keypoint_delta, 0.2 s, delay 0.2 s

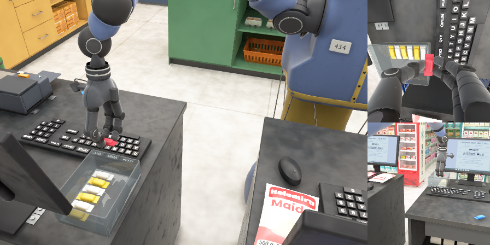R -206 550 648, -1 99 -16, 36 15 92, 18, tips 0 -20 176, 15 20 178, -15 20 178. Camera 676, 1 60 80, 100 -2 0

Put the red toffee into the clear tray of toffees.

R517501416505499498492497470t500507498i500495498m500495498
